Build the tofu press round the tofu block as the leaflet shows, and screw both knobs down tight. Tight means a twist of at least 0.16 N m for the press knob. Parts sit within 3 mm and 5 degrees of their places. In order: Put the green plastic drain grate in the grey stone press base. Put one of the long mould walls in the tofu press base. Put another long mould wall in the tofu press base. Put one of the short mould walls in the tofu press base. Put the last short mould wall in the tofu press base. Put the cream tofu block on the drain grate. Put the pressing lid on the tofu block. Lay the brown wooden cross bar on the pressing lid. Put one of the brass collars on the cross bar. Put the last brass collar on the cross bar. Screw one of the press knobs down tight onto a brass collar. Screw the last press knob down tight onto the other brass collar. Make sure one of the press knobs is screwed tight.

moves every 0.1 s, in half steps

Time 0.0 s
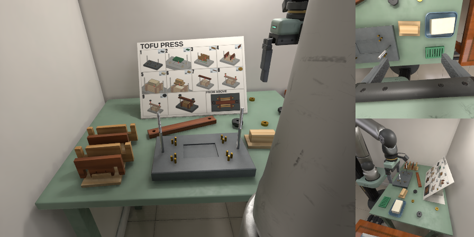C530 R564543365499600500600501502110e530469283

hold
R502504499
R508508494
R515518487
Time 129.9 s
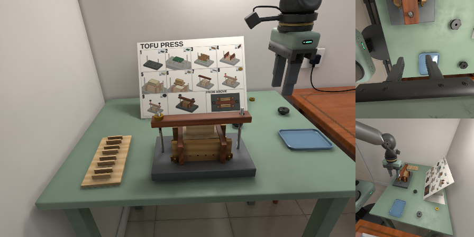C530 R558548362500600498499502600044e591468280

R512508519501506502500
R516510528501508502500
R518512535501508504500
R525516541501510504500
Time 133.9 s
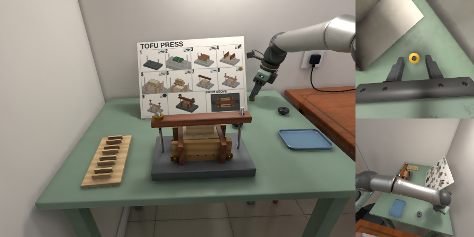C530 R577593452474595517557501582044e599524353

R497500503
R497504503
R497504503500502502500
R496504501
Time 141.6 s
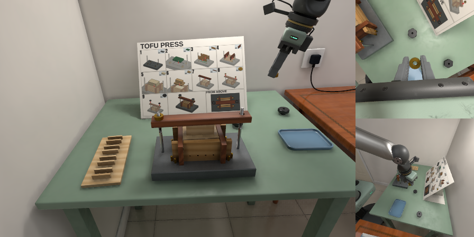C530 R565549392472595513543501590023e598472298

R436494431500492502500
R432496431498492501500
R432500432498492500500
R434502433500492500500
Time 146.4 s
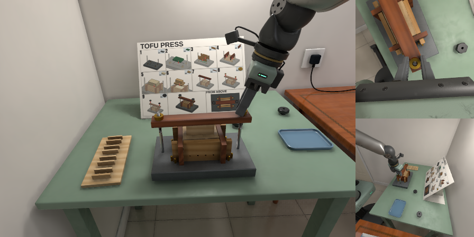C530 R535561361470595509532502595023e590468282

hold
hold
hold
hold
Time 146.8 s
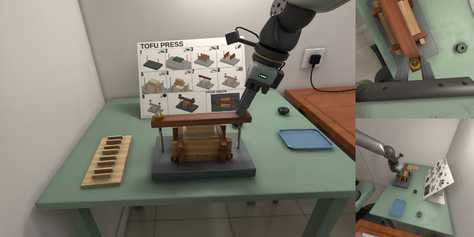C530 R535561361470595509532502595023e590468282

R500500500500500500500
hold
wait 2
R500500500500500500531
hold
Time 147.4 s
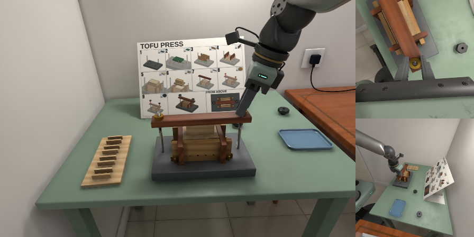C530 R535561361469595509532502595032e590468282

hold
hold
hold
R502498500
hold
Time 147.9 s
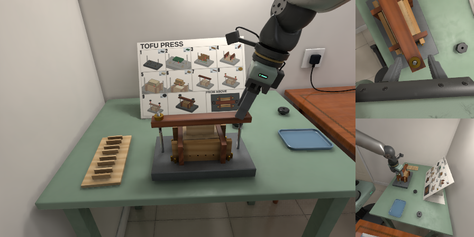C530 R535560361470595509532502595054e590468282

hold
R500498500
hold
R500500500
hold
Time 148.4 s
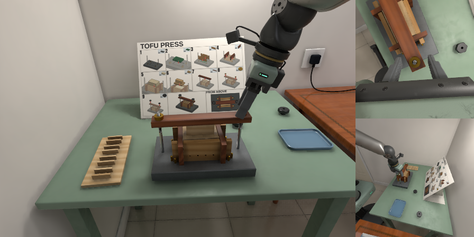C530 R535560361469595509532502595054e590468282

R500494498499500498500
R502486499
R503472503499502496500
R504460507499504494500
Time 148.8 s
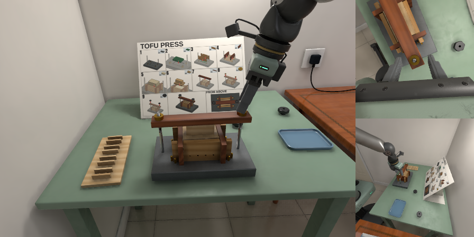C530 R536557361472596508533502594054e590468281

R509464525498508491500
R516474545495510488500
R522490565493510488500
R524502573495512488500
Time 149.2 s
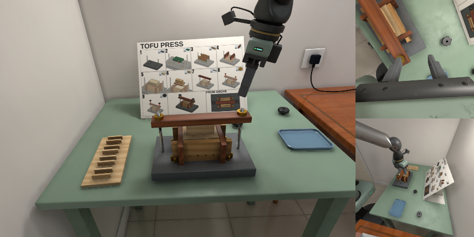C530 R540551373481598506540502592054e590469289

R523512577495512488500
R521514577495512486500
R518520572495512486500
R515526567495512488500
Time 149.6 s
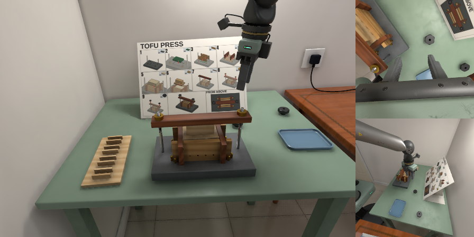C530 R544555389491600503549502587054e590476306

R513540559494510490500
R509558547496508491500
R505570538497508493500
R503574531497506493500
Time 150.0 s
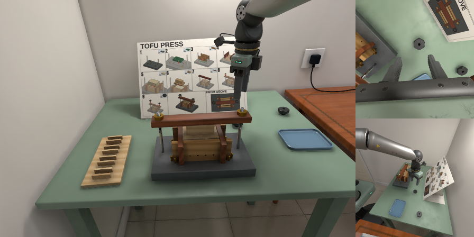C530 R546568399497600499555502584054e587484320

R501576521
R498576510
R500568502500500500500
R502558500
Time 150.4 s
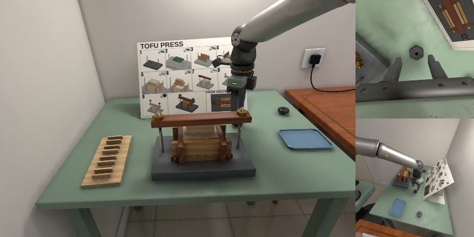C530 R546584402499600499555502583054e585490327

R502540500
R500522502
R500512500
hold
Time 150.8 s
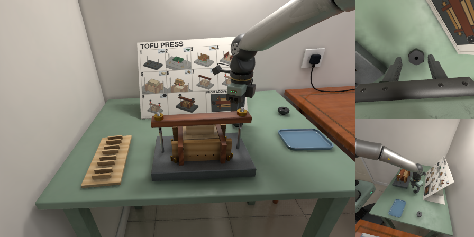C530 R546589402499600499555502583054e585492329

hold
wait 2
R501504502
R503508503500502500500
R503514503
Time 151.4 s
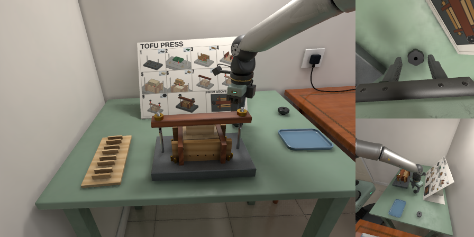C530 R546590402499600499556502583054e585492330

R503520503500502498500
R503526503
R500526500
R500518500
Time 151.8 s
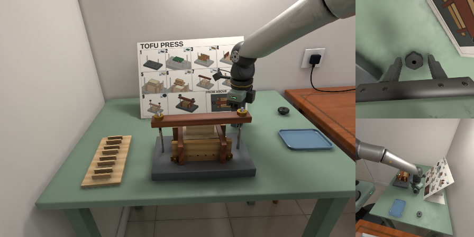C530 R547595402500600499556501583054e584494332

R500510500
R500504500
hold
hold
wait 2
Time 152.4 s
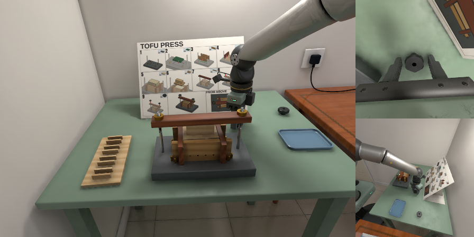C530 R547596402500600499556501583054e584495332

R500500500500500500492
hold
R500500500500500500492
hold
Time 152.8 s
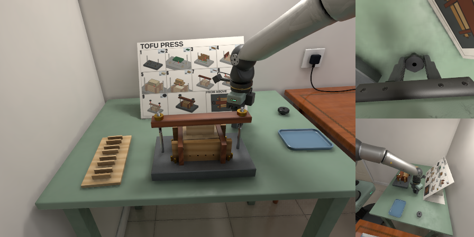C530 R547596402500600499556501583038e584495332

R500500500500500500492
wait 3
R500500500500500500492
hold
hold
R500494500
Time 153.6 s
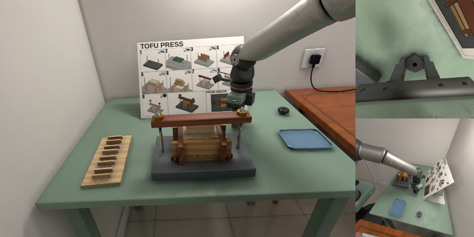C530 R547596402500600499556501583035e584495332

R500486500
R500472500
R502466500
R502470500
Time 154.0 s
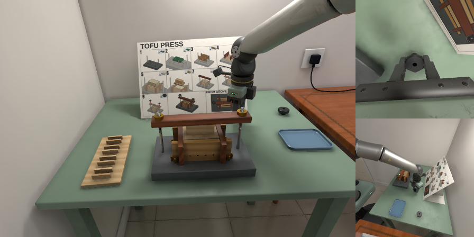C530 R547590402500600499556501583035e584493330

R502482499
R500490498
hold
hold
hold
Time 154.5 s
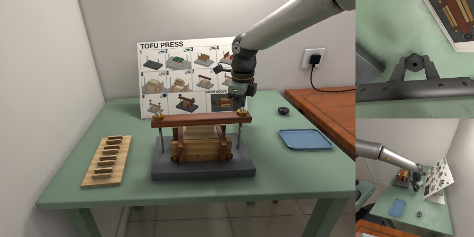C530 R547588402500600499556501583035e585492329

R500496500500498500500
R496490499500494500500
R492482498500488500500
R490472498500482500500
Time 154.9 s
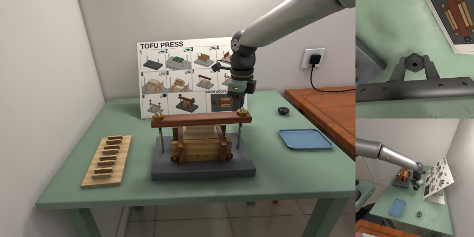C530 R546586402500600499552501585035e585491329

R488460497500474500500
R487448493500470500500
R483444492500468500500
R480444491498466501500
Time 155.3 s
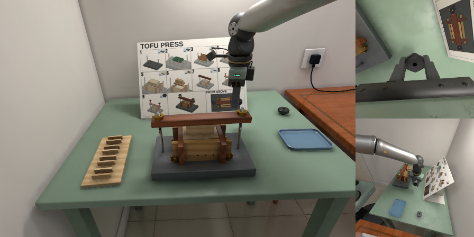C530 R543574401500600499529501596035e585489326

R480448491498466500500
R476450488500468500500
R471454485500468500500
R469458484500466500500
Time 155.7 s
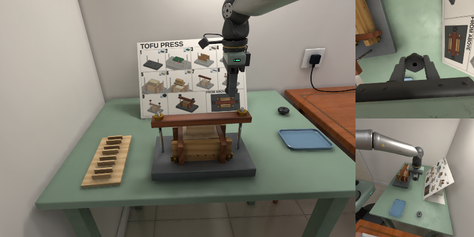C530 R537563398500600498504502600035e585487323

R465462483500466500500
R461464484500468500500
R458468486500468500500
R460470486500466500500
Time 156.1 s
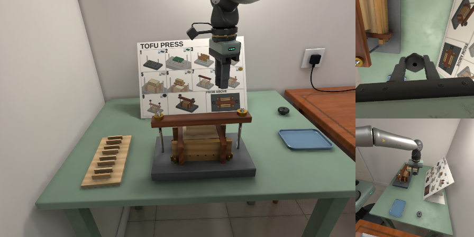C530 R529556395501600499481502598035e583486322

R461472484500466502500
R461470483500468502500
R459470482500468500500
R457470484500466500500
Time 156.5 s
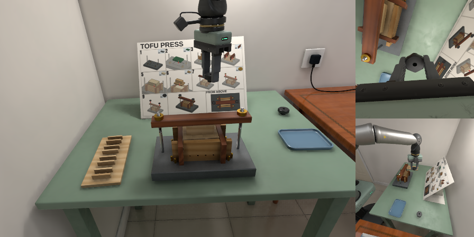C530 R519548391500600499453501588035e580487322

R459472484500466500500
R463472483500468500500
R461474481500466500500
R461480481500466500500
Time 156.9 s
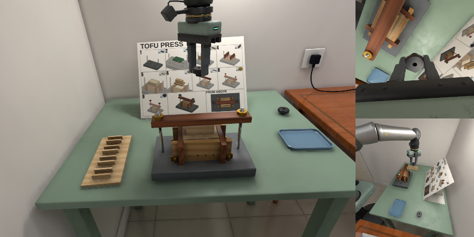C530 R510542387501600499432502573035e576488323

R460486476500466500500
R463490473500468500500
R468494470500468500500
R470498470500466500500
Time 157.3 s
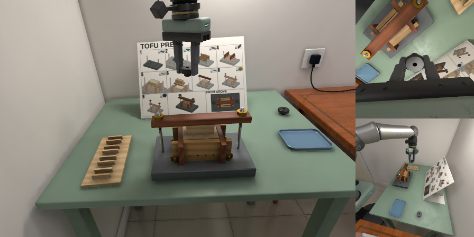C530 R502540380501600499415502553035e572489323

R469502468500466500500
R465504467500468502500e493504503
R464504469500468502500
R466504469500466500500
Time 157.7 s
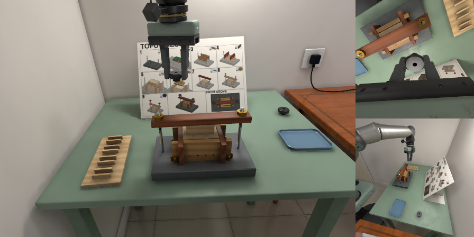C530 R495541374501600499406501533035e570490323

R465502467500466500500
R466502469500468500500
R468502470500468500500
R472502469500470500500
